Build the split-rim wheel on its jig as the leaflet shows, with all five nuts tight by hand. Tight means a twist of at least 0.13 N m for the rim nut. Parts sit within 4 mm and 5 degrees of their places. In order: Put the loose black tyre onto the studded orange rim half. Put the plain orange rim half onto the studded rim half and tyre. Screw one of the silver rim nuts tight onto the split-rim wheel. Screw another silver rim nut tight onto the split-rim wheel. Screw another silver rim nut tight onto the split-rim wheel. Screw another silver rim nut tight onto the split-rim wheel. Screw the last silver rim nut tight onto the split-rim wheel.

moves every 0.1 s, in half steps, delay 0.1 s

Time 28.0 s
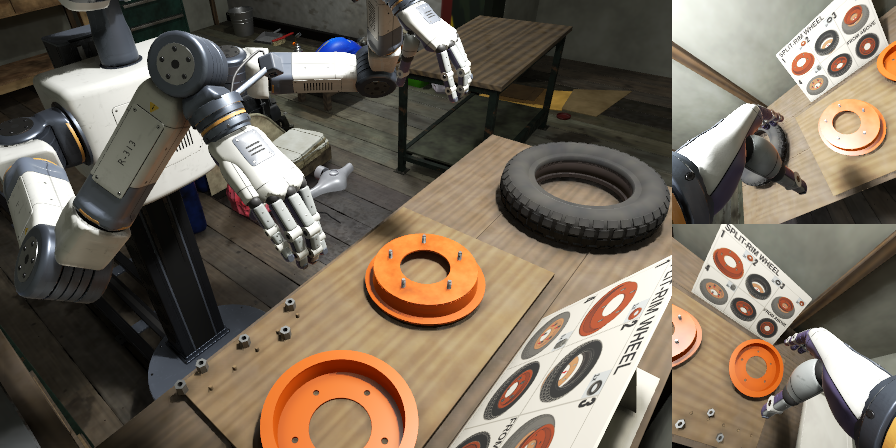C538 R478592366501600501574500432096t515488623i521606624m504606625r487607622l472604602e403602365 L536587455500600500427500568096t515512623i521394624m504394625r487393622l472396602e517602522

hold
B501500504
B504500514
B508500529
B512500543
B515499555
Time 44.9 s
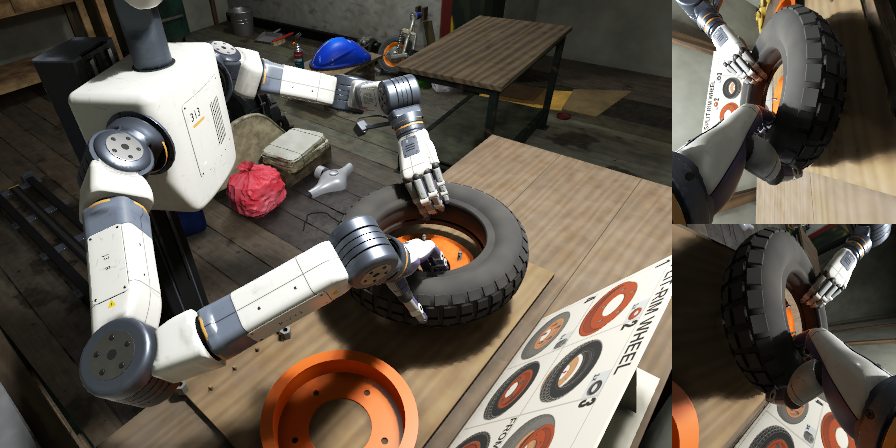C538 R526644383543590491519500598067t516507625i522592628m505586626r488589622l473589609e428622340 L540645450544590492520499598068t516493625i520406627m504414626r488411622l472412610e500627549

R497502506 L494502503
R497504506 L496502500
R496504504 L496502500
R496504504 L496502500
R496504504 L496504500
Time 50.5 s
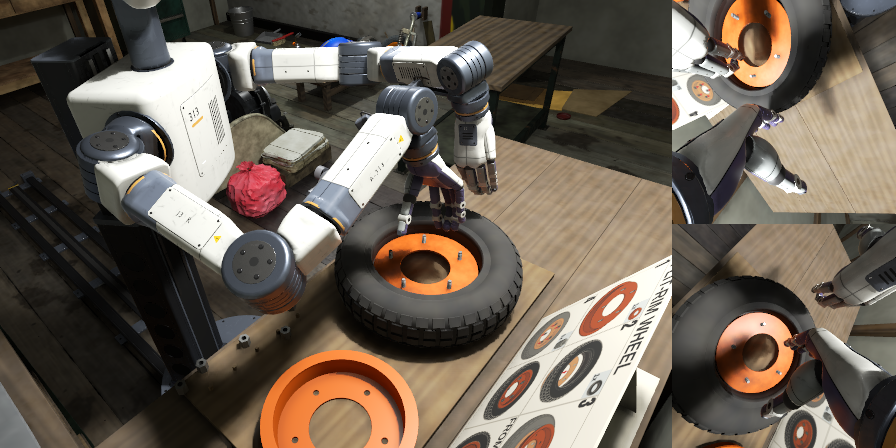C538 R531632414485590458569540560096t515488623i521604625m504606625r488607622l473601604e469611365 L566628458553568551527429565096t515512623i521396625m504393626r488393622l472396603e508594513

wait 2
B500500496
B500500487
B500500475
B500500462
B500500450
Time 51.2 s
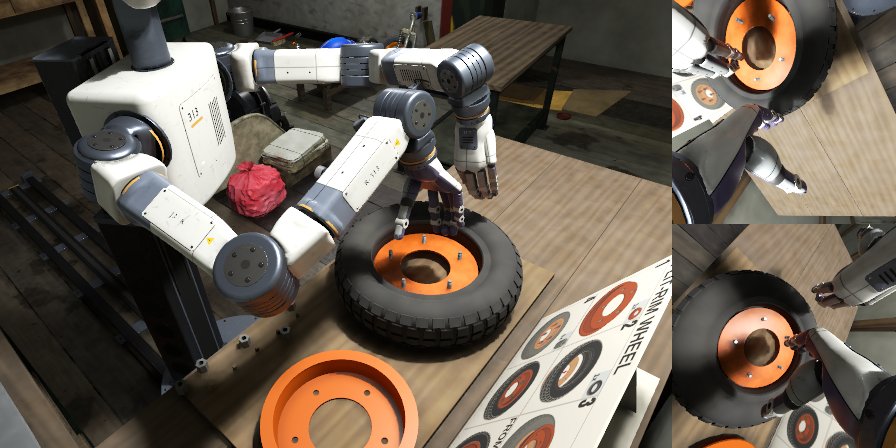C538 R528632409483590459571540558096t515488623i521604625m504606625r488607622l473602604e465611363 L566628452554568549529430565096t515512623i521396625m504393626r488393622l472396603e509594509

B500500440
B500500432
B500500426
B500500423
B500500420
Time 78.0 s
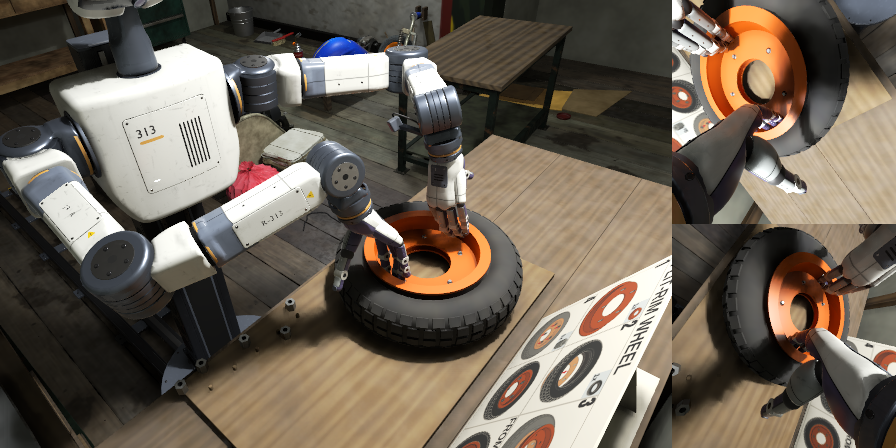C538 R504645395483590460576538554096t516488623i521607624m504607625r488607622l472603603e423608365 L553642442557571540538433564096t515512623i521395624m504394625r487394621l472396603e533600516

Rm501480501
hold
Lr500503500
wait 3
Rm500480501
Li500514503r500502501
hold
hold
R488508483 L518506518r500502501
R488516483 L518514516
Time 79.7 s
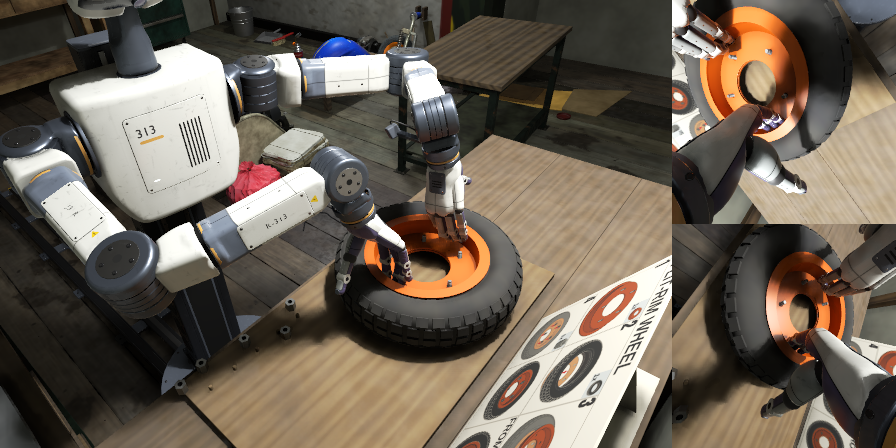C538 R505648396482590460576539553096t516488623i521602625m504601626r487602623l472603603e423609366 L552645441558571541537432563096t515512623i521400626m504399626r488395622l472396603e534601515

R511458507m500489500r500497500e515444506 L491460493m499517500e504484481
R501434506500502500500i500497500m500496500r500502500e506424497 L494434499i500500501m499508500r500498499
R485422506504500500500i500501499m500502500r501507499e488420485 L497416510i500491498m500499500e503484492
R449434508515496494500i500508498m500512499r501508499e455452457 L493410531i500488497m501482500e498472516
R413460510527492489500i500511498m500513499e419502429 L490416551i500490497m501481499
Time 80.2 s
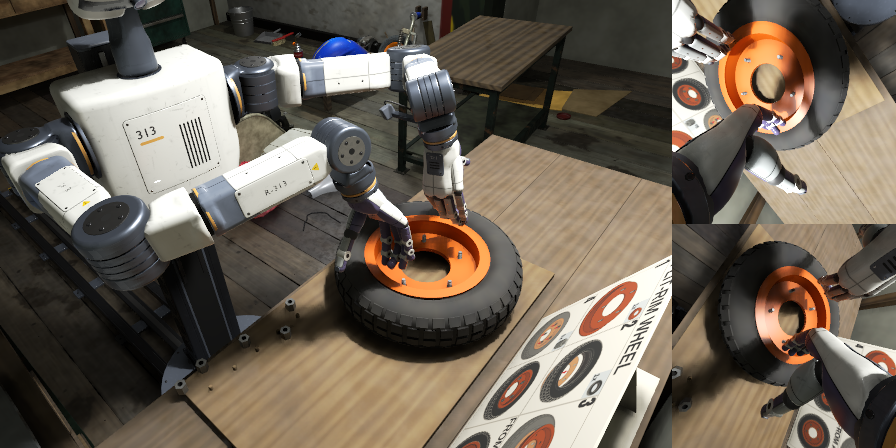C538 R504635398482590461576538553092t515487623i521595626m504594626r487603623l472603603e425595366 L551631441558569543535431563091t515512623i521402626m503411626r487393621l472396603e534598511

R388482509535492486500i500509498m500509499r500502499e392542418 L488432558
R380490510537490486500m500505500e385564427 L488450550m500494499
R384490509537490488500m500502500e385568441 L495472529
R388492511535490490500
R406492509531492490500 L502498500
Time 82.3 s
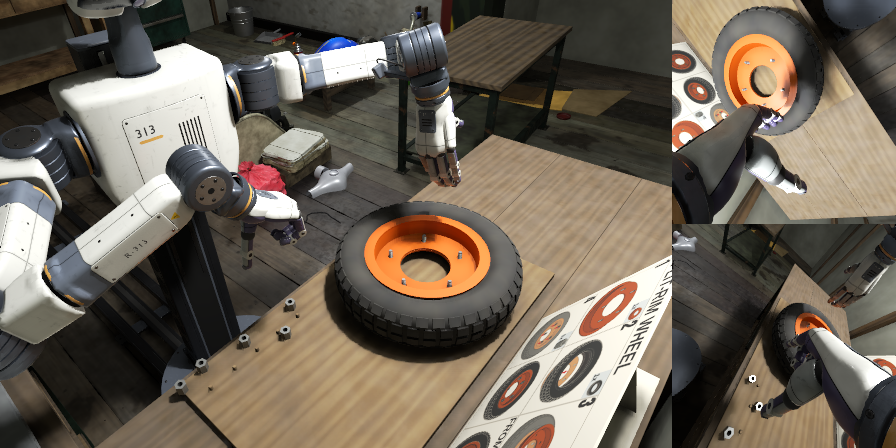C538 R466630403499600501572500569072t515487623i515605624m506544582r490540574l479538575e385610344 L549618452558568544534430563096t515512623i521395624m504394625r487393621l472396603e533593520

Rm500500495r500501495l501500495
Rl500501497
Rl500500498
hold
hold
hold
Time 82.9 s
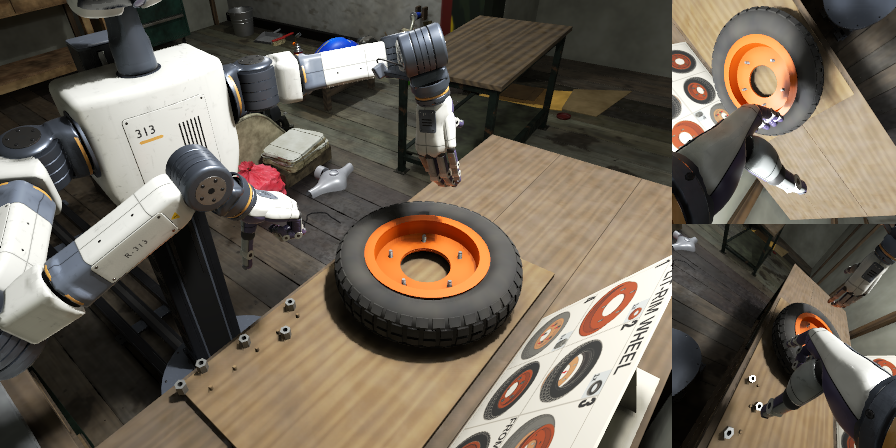C538 R466630403499600501572500569072t516488623i515605624m506544574r490540566l479539560e385610344 L549618452558568544534430563096t515512623i521395624m504394625r487393621l472396603e533593520

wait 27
R500532500t500516502i500491502
R500564500t500518502i500489502
R500592498t500516501i500487501
R502596498t500512500i500489500
R500594500t499513500i499490500
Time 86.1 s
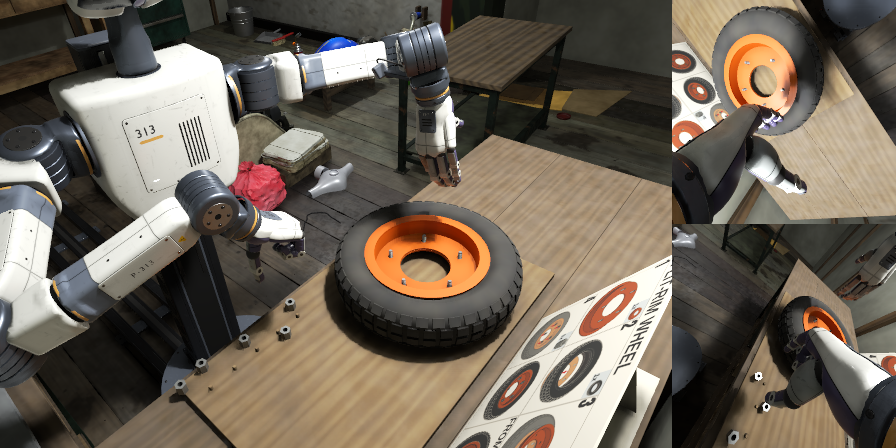C538 R466645403499600501572500569044t516507625i515590626m506544574r490540566l479539560e382619346 L549618452558568544534430563096t515512623i521395624m504394625r487393621l472396603e533593520

R500578500t500515500i500490500
R500548500t500511500i500490500
Rt500507500i500490500
Rt500501500i500495500
Rt500502500i500493500
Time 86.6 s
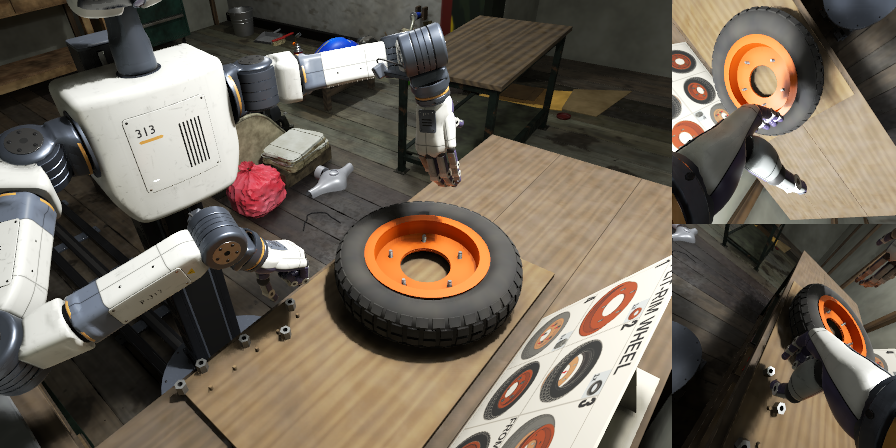C538 R466655403499600501572500569022t515522625i515575626m506544574r490540566l479539560e380624347 L549618452558568544534430563096t515512623i521395624m504394625r487393621l472396603e533593520

Rt500504499i500493499l500500499
Rt501519495i502480495m500500498r500500498l500500498
Rt499500500i500499500m500499500r499500500l500500499
Rt499495501m500500501r500500501l500500501
Rt500490502
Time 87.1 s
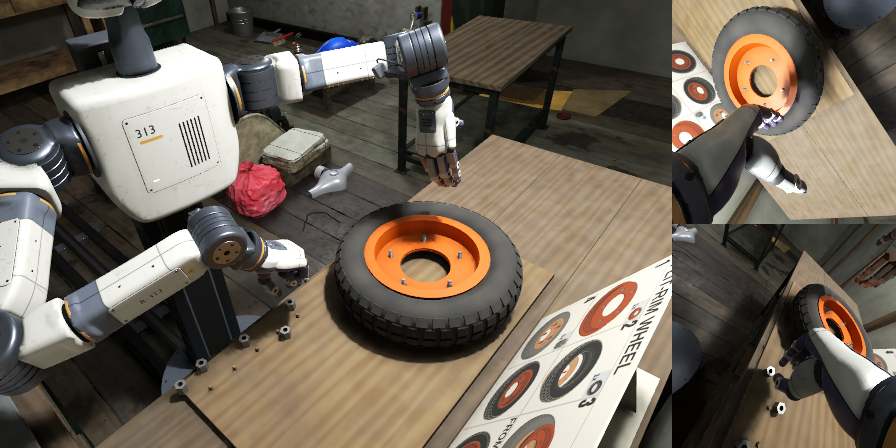C538 R466655403499600501572500569012t515528624i516567625m506543574r490540566l478539559e380624347 L549618452558568544534430563096t515512623i521395624m504394625r487393621l472396603e533593520

hold
hold
R505524506500502500500
R511546509500506500500e501518506
R509558509
R504550504
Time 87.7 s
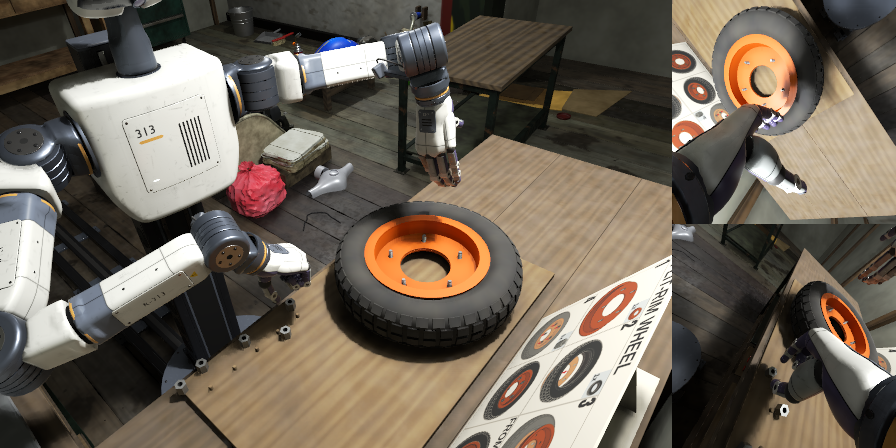C538 R467661404499600501574500568018t515523624i515569626m506544574r490540566l478539560e380627348 L549618452558568544534430563096t515512623i521395624m504394625r487393621l472396603e533593520

R500532502
hold
hold
R500500502
hold
hold
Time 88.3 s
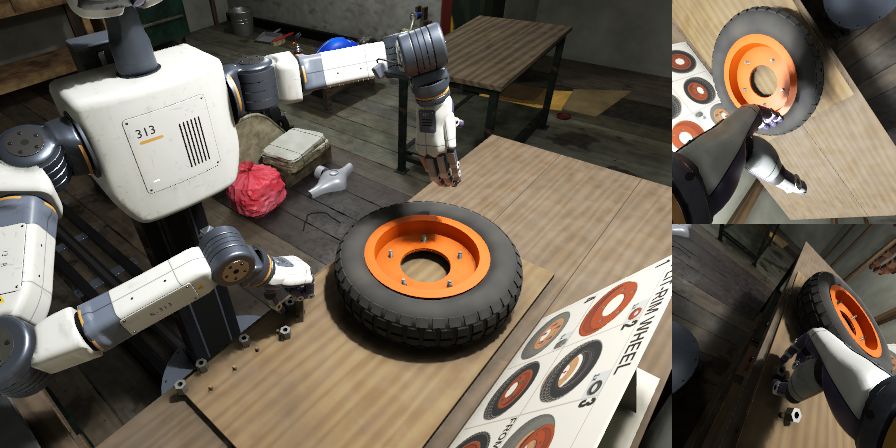C538 R468666404499600501574500567018t515523624i515569626m506544574r490540566l478539560e379629349 L549618452558568544534430563096t515512623i521395624m504394625r487393621l472396603e533593520

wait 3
Rt500505500i500494500
hold
Rt500505500i500494500
Rt499504500i500494500
Rt499504500i500494500
Rt500504500i501493500
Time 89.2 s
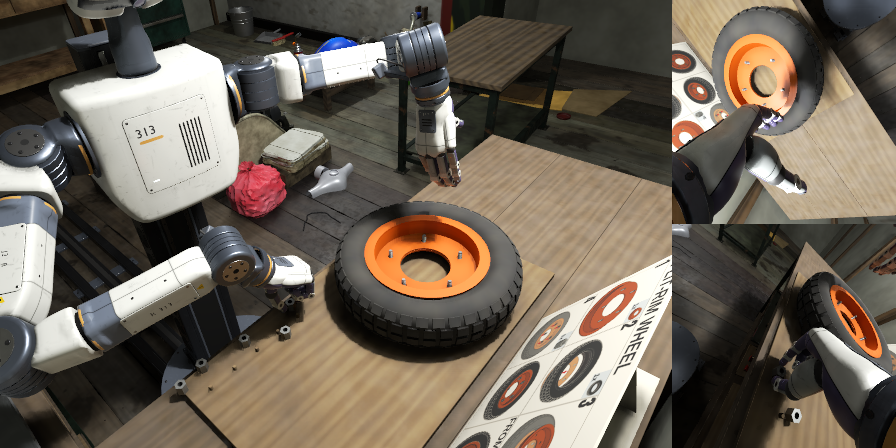C538 R468666404499600501574500567008t515530624i515561626m506544574r490540566l478539560e379629349 L549618452558568544534430563096t515512623i521395624m504394625r487393621l472396603e533593520

Rt500501500i500497499
Rt501506498i501493497m500500499r500500499l501500499
Rt501512496i502488495m500500497r500500497l501500497
Rt502515495i503486495
Rm500500497r500500497l501500497
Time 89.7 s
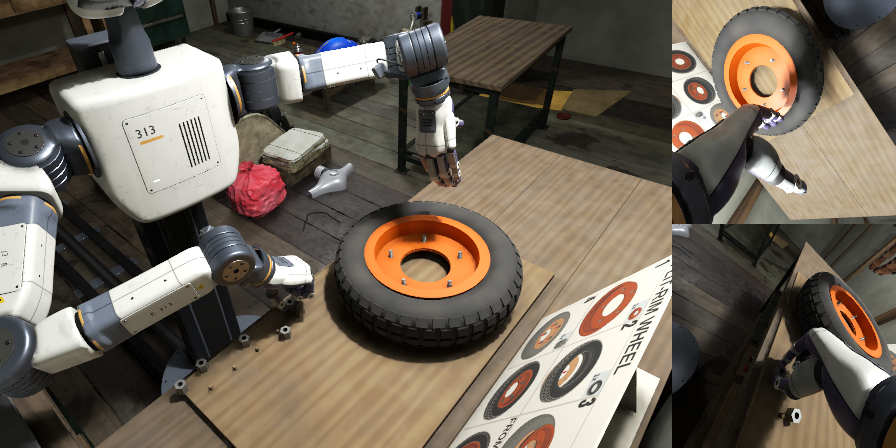C538 R468666404499600501574500567005t515531624i516558625m506544573r490540565l479539559e379629349 L549618452558568544534430563096t515512623i521395624m504394625r487393621l472396603e533593520

Ri502486495m500500497r500500497l501500497
Rm500500497
Rm500500497r500500497l500500498
R500484498m500500497l500500498
R499454494m500500497r499500497l500500498
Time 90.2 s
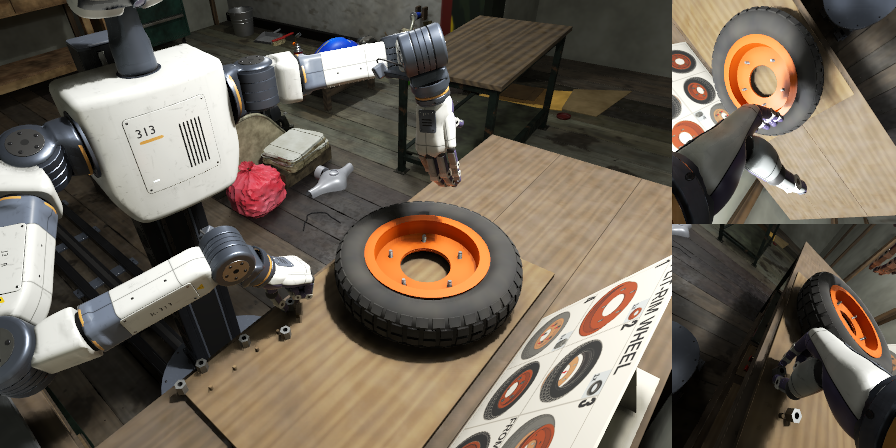C538 R468666404499600501574500567005t515532624i516558625m507544568r491540560l479539554e379629349 L549618452558568544534430563096t515512623i521395624m504394625r487393621l472396603e533593520

R499420492
R497394490m500500497r500501498l500501499
R492390481500498500500
R484398464500494500500
R475426442500488502500m500501498r499501499l500501499
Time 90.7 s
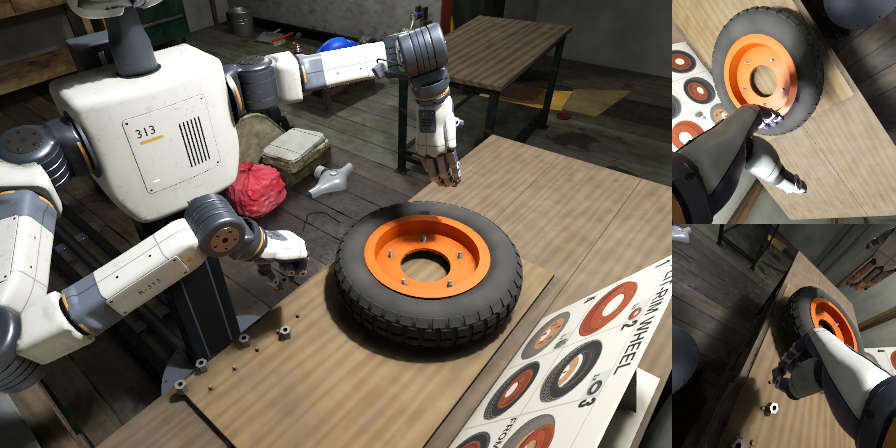C538 R467645401500600500573500568005t515532624i516558625m507544564r490541557l479540552e380618345 L549618452558568544534430563096t515512623i521395624m504394625r487393621l472396603e533593520

R467460425500482502500
R464486415500478502500
R462498412500478500500r500502499l500501499
R462500412500478500500e457492495
R462502412500478500500
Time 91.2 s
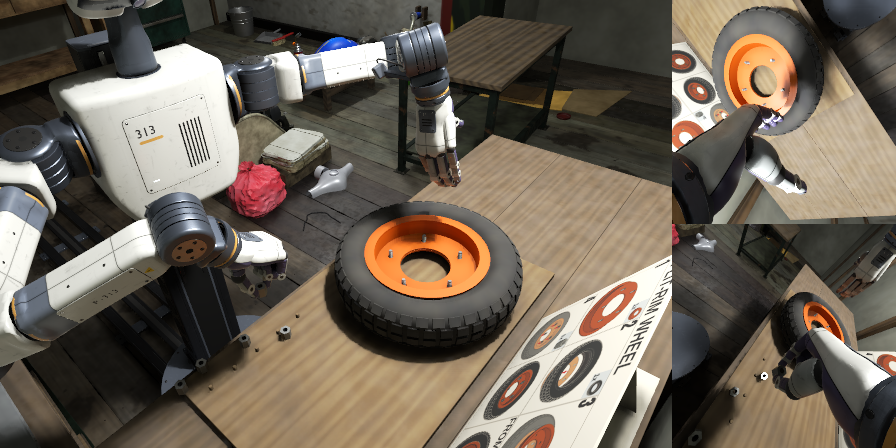C538 R458637382500600500562500579005t515532624i516558625m507545562r490542556l478541551e370615343 L549618452558568544534430563096t515512623i521395624m504394625r487393621l472396603e533593520

R464500412500478500500
R464500412500478502500
R462500412500478502500
R462498412500478500500
R462500412500478500500
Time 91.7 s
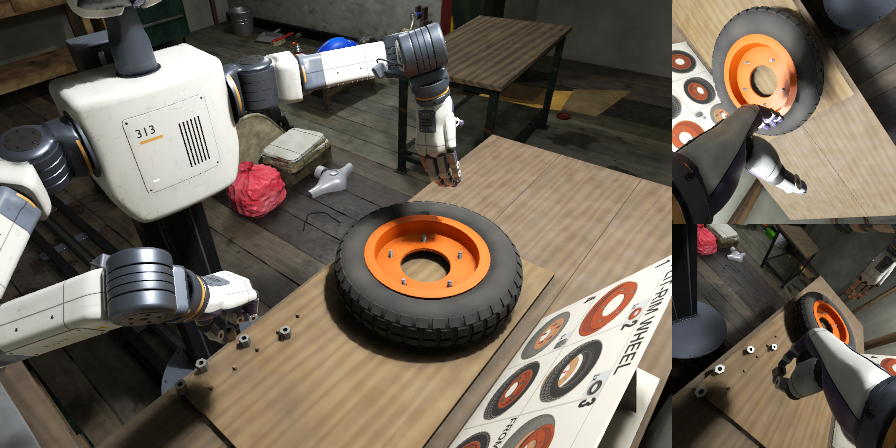C538 R449637360499600501546500589005t515532624i516558625m507545562r490543556l478542551e364614342 L549618452558568544534430563096t515512623i521395624m504394625r487393621l472396603e533593520

R464500412498476500500
R466502417498478502500e506480495
R470502429498482502500
R478500448498488502500
R489500473500494500500
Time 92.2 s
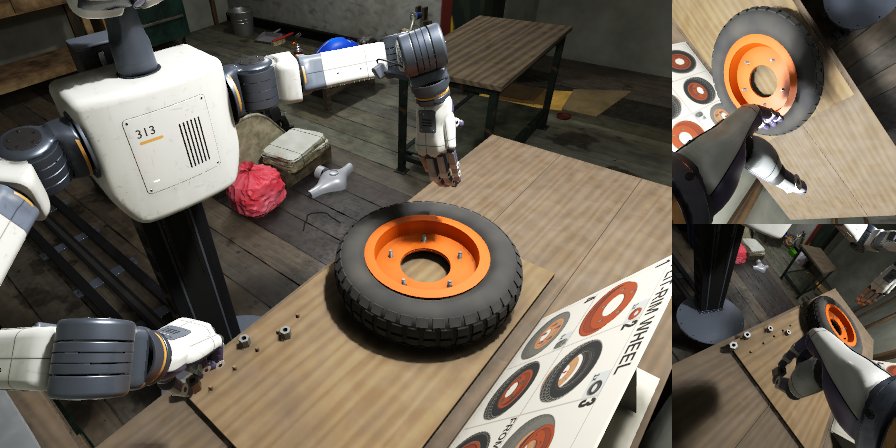C538 R440638341499600501530500595005t515532624i516558625m507545562r490543556l478542551e364610342 L549618452558568544534430563096t515512623i521395624m504394625r487393621l472396603e533593520

hold
hold
hold
hold
hold
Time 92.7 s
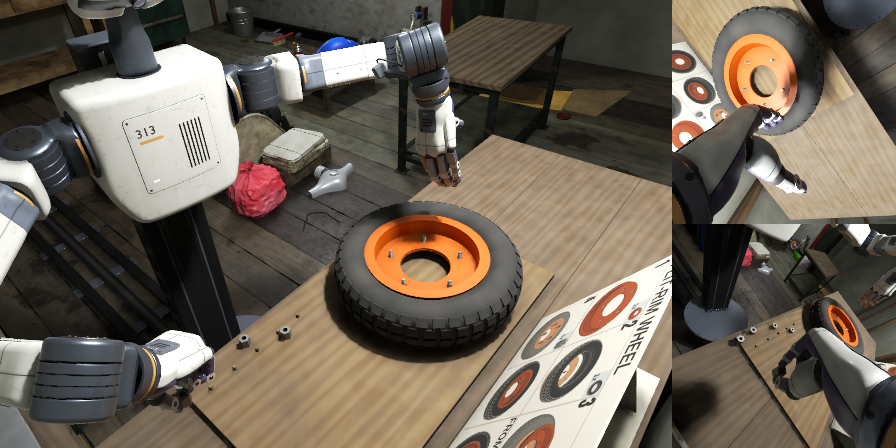C538 R440638339499600501528500596005t515532624i516558625m507545562r490543556l478542551e365610342 L549618452558568544534430563096t515512623i521395624m504394625r487393621l472396603e533593520

hold
B500500502
B500500508
B500500519
B500500532
B500500544
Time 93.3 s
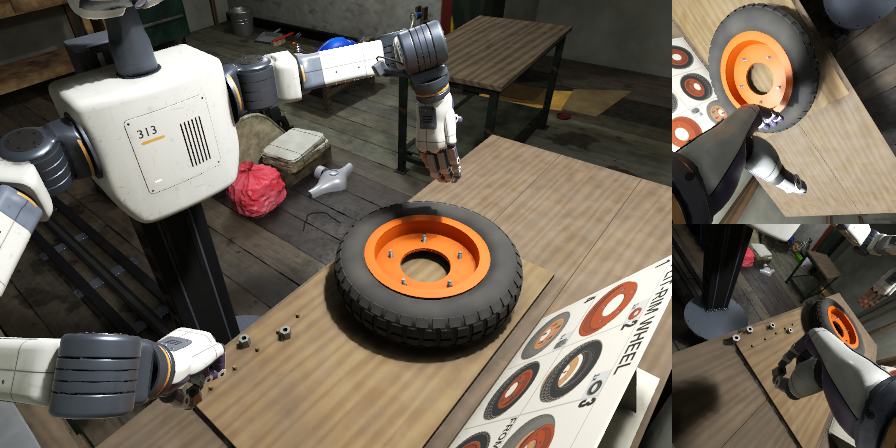C538 R445638340499600501525500597005t515532624i516558625m507545562r490543556l478542551e368610341 L549618457557568546532430564096t515512623i521395624m504394625r487393621l472396603e531593523

B500500554
B500500564
B500500571
B500500576
B500500579
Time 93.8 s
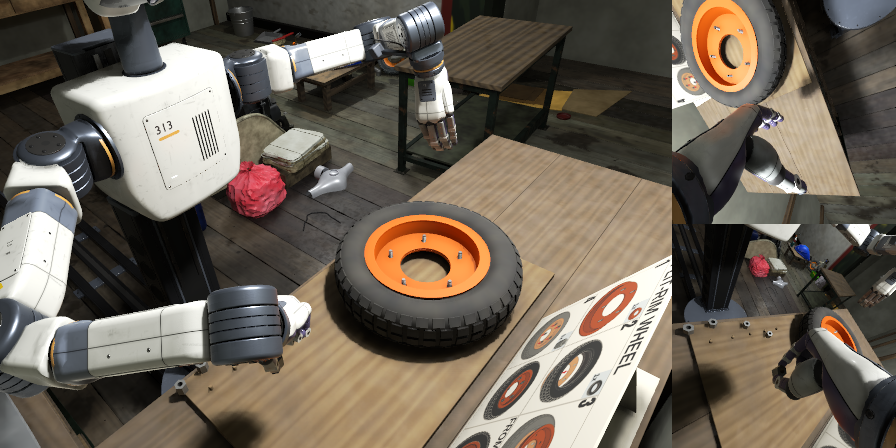C538 R473638354499600501503499600005t515532624i516558625m507545562r490543556l478542551e396610338 L549618491545568557517430570096t515512623i521395624m504394625r487393621l472396603e519593549

B500500580
B500500580
B500500576
B500500571
B500500565
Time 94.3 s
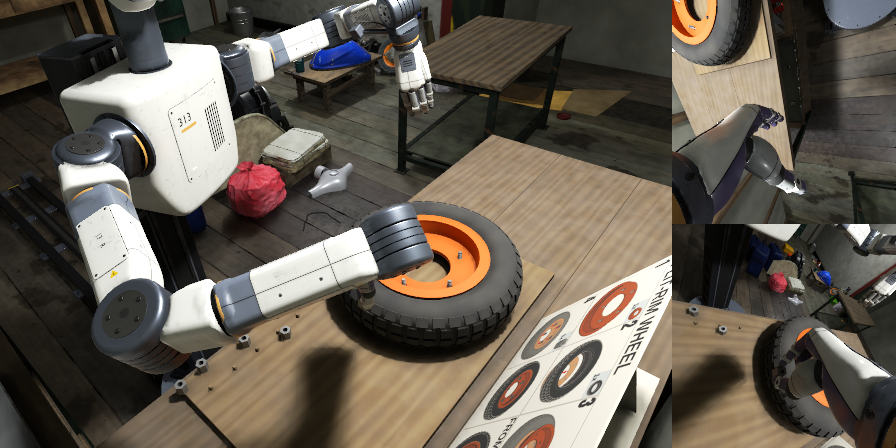C538 R506637384499600500472500596005t515532624i516558625m507545562r490543556l478542551e442610346 L537618538526568568495430572096t515512623i521395624m504394625r487393621l472396603e487593586

B500500557
B500500547
B500500535
B500500524
B500500511
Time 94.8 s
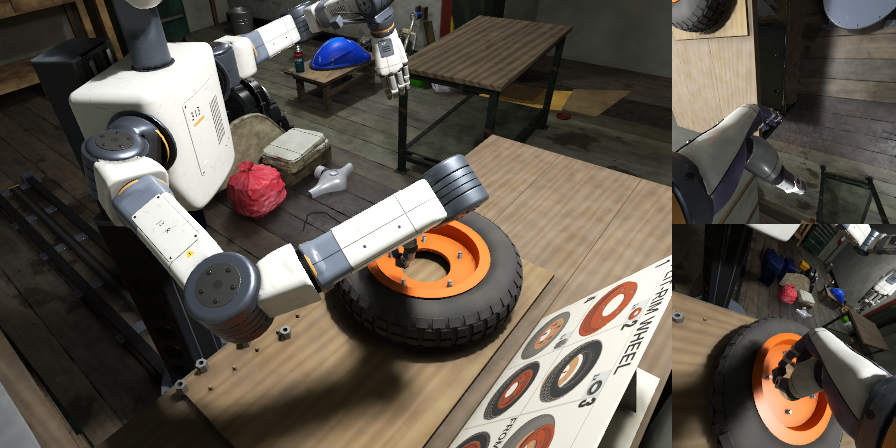C538 R519637403499600500457500590005t515532624i516558625m507545562r490543556l478542551e461610355 L525618559515568571484430570096t515512623i521395624m504394625r487393621l472396603e468593599

hold
hold
B500500501
hold
hold
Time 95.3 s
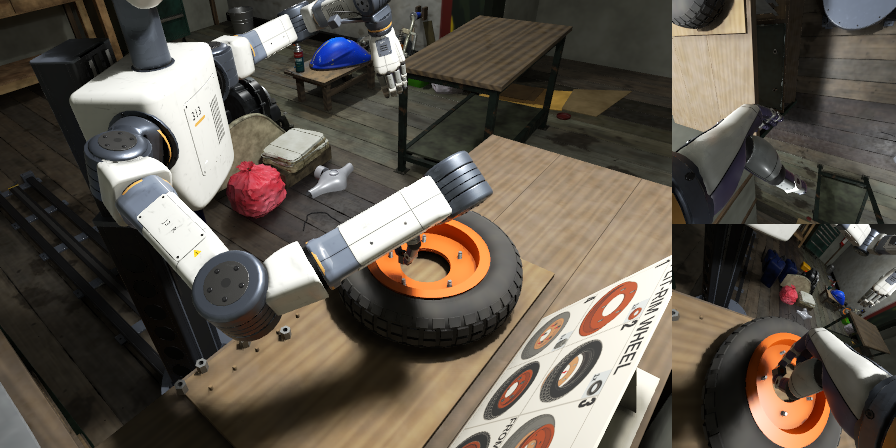C538 R520638403499600500457500590005t515532624i516558625m507545562r490543556l478542551e462610355 L525618560514568572483430570096t515512623i521395624m504394625r487393621l472396603e467593600

hold
R500522498
R500542498
R500554498
R500546500
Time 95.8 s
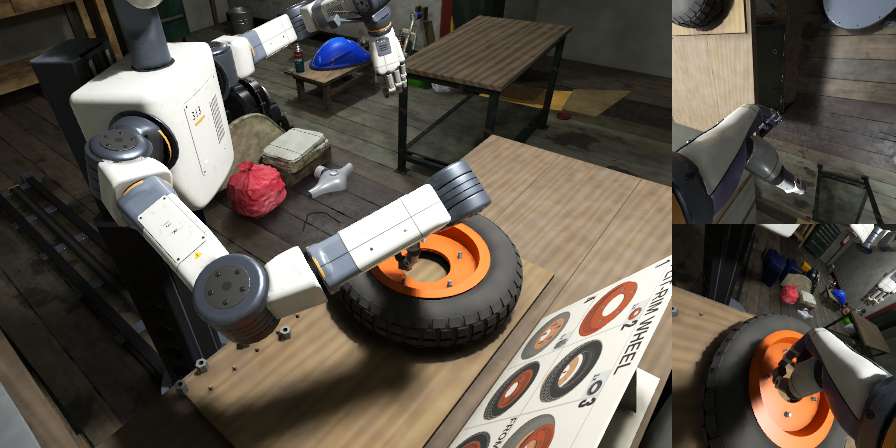C538 R520644403499600500457500590005t515532624i516558625m507545562r490543556l478542551e461613355 L525618560514568572483430570096t515512623i521395624m504394625r487393621l472396603e467593600

R500530500
hold
hold
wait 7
R500502500
R502506500
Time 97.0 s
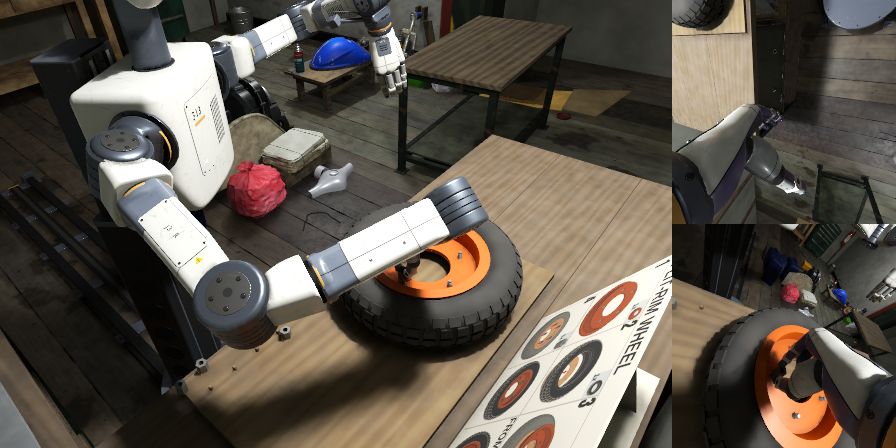C538 R520648403499600500457500590005t515532624i516558625m507545562r490543556l478542551e461615355 L525618560514568572483430570096t515512623i521395624m504394625r487393621l472396603e467593600

R502510500
R502510504
R502510504
R500508504
R500508502
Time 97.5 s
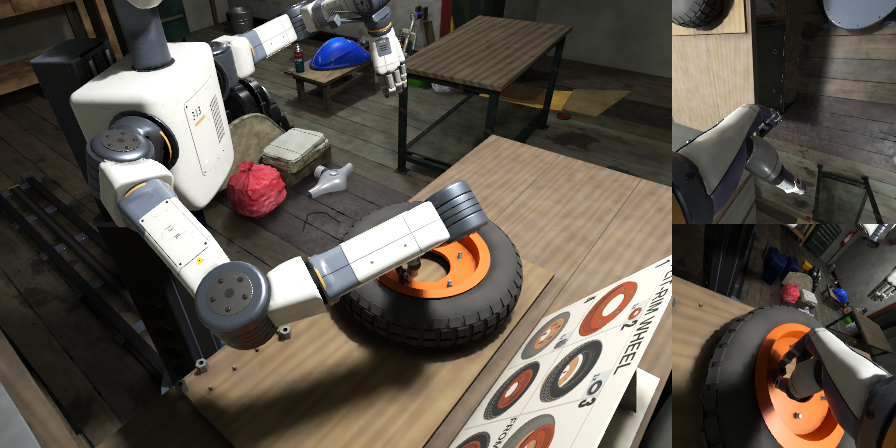C538 R520650403499600500457500590005t515532624i516558625m507545562r490543556l478542551e461616355 L525618560514568572483430570096t515512623i521395624m504394625r487393621l472396603e467593600

R500510500
R500512500
R500510500
R500506500
hold
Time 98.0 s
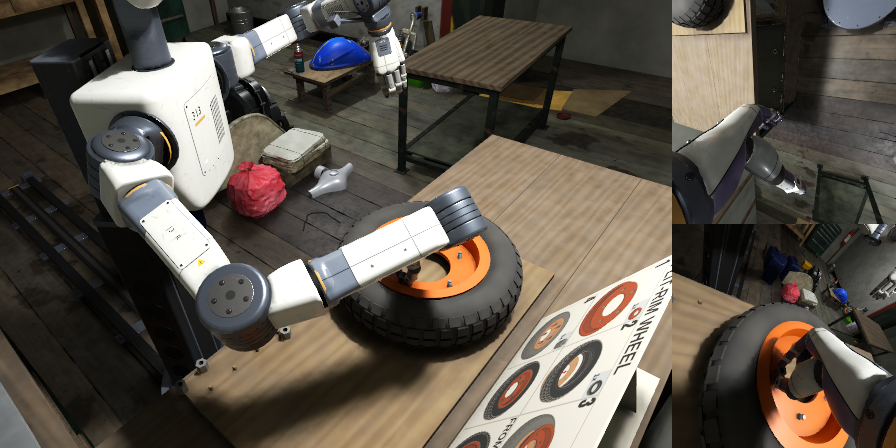C538 R520652404499600500457500590005t515532624i516558625m507545562r490543556l478542551e461617356 L525618560514568572483430570096t515512623i521395624m504394625r487393621l472396603e467593600

hold
hold
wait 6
R502502500493486507500t502510498i502490497
R502502502488474515500t500503499i500497499e542484535
R504504504484466520500t500498500i500501500e553468544
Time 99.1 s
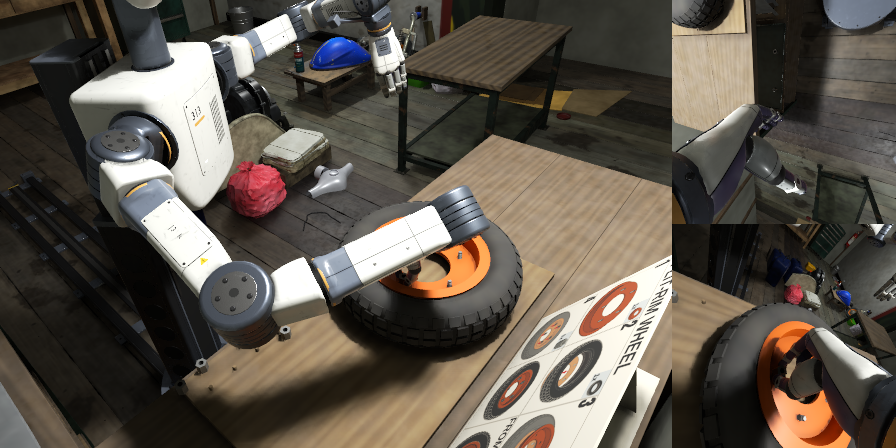C538 R520652404495600496449501586006t515531624i516559626m507545562r490543556l478542551e464616359 L525618560514568572483430570096t515512623i521395624m504394625r487393621l472396603e467593600

R504504502484466522500t500497500i500503500e551458544
R504504502484466520500e547454545
R504502504484470518500t500498500e546456547
R514500515489480511500t500501500e539460546
R521500524e533468541
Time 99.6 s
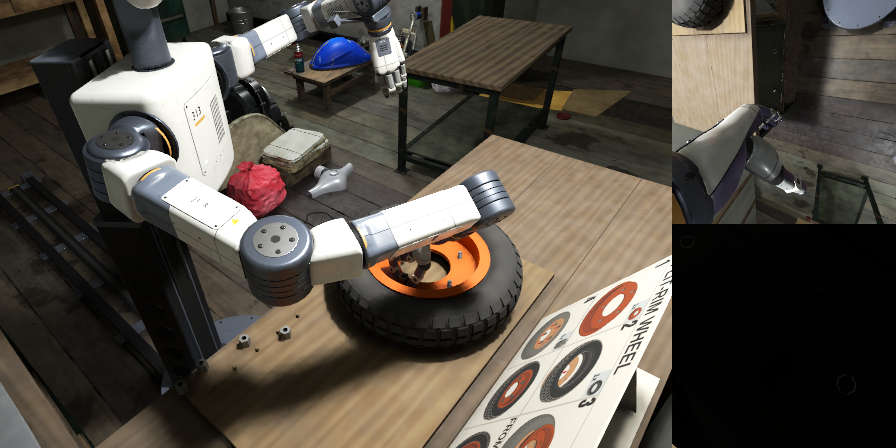C538 R521653404482596481429501570010t515528624i516562626m507545562r490543556l478542551e476605370 L525618560514568572483430570096t515512623i521395624m504394625r487393621l472396603e467593600

R511500527i499502500m500500501r500499501l500500501e516476520
R490500519500500500500m500499505r500498504l500499504e502484498
R467498490m500497506r500499503l501497504e478488464
R455500461t500499500m500499504r500499506l500499504e464490446
R478500446m500500502l500500502e476490463
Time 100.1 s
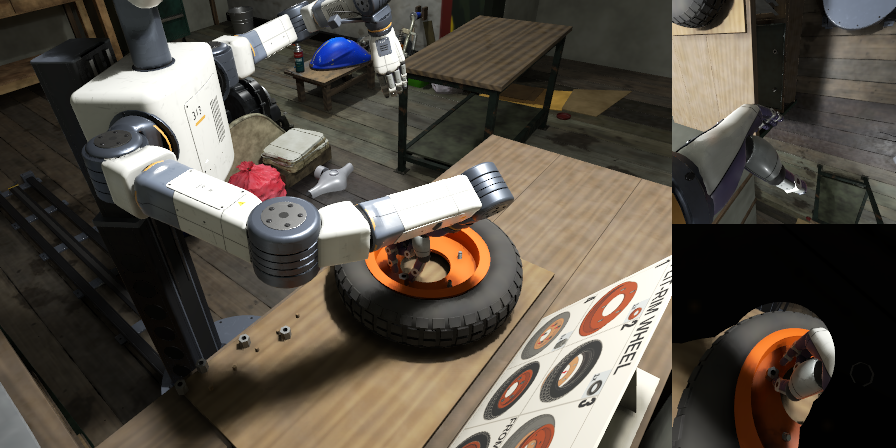C538 R520653406482596480428501570012t510526624i515564626m507543567r490541559l478540554e476602370 L525618560514568572483430570096t515512623i521395624m504394625r487393621l472396603e467593600

R511502456t507505500m500500502r500499505l500500502e498488498
R542500493t503504500r500500502e529486539
R550502533m500500502r500500502l501500502e541492560
R524502552m499500502r500500501e527496539
R491502545t499500500i500493498m499500502
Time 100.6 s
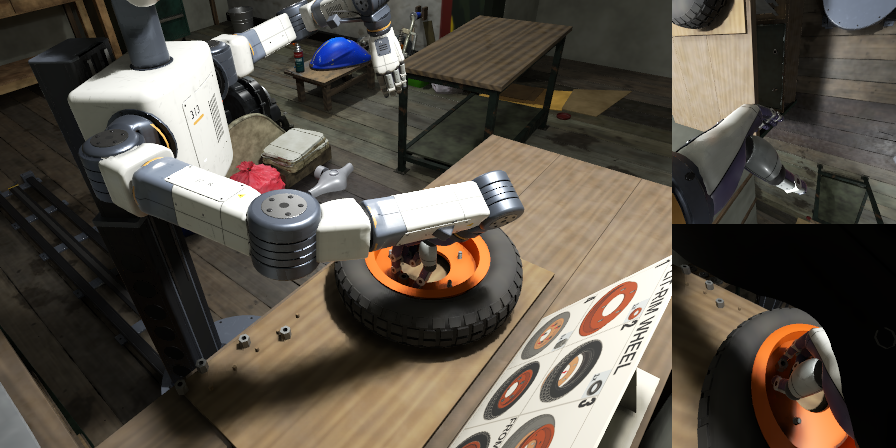C538 R524653405482596480428501570010t516529624i515567626m507543570r490541565l479540558e479599374 L524618560514568572483430570096t515512623i521395624m504394625r487393621l472396603e467593600

R458500505m500500502l500500501
R448500466i500499500m500500502
R476498448t501500500i500501500m500500502
R509502455t509505500m500501502l500499501
R542500495
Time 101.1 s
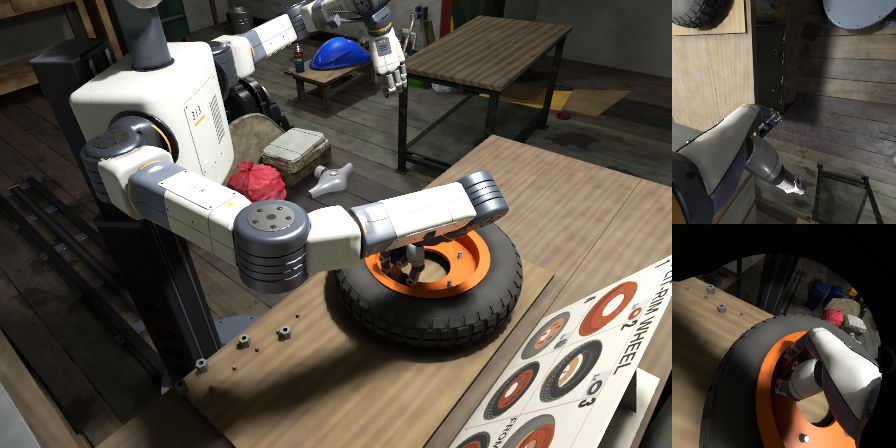C538 R518653400482597480428501570010t514528625i515565625m506543573r490540565l478539559e474599366 L524618560514568572483430570096t515512623i521395624m504394625r487393621l472396603e467593600

R550500535t501501500
R522500552r500500501e524496537
R489500544i499493499
R456500503i500497500
R450500465i500499500
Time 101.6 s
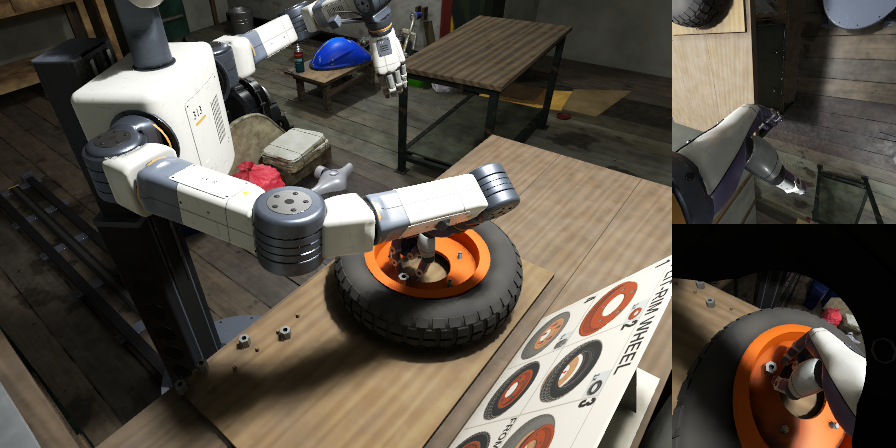C538 R521653407482596480428501570010t514529625i515564625m506544574r490540566l478539560e477599370 L525618560514568572483430570096t515512623i521395624m504394625r487393621l472396603e467593600

R478500448t501500500
R511502454t509505500
R544500495
R550500535t501501500
R524502554e525494539
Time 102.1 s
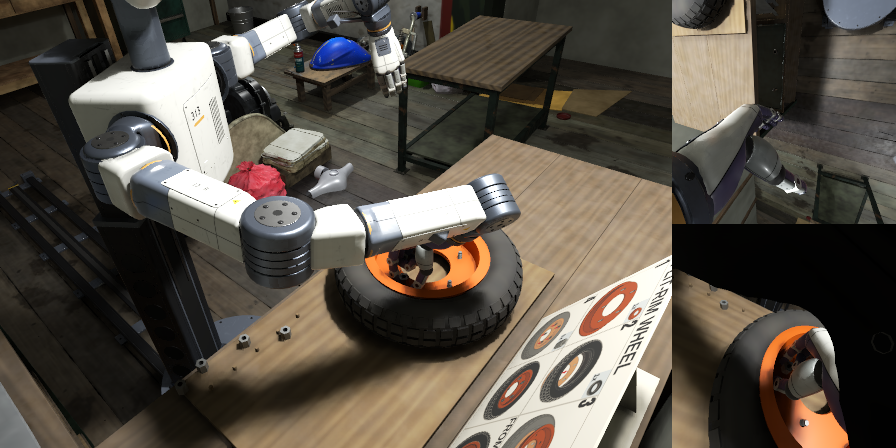C538 R523653402482596481428500570013t516529625i515570626m506544574r490540566l478539560e477600372 L524618560514568572483430570096t515512623i521395624m504394625r487393621l472396603e467593600

R489500544t499500500e500494500
R456500503e475496459
R448500466e461500442
R476500448e471498461
R511502454t509505500
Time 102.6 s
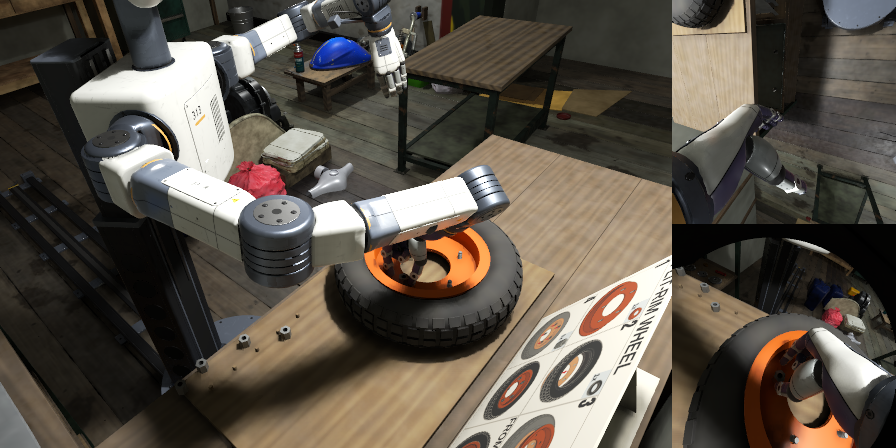C538 R517653402482596480428501570014t512525625i515565625m506544574r490540566l478539560e473598366 L525618560514568572483430570096t515512623i521395624m504394625r487393621l472396603e467593600

R544502495
R552502532t501501500
R522502552
R489500544
R456500503
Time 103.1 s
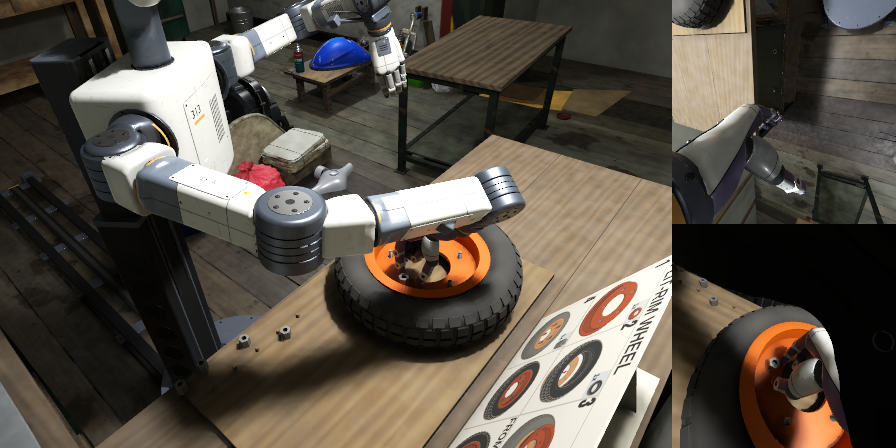C538 R523653407482596480428501570010t516529625i515565625m506544574r490540566l478539560e478600373 L525619560514568572483430570096t515512623i521395624m504394625r487393621l472396603e467592600

R450498465e463492444
R476498448
R511502456
R544500495t503504499
R550502535t501501499
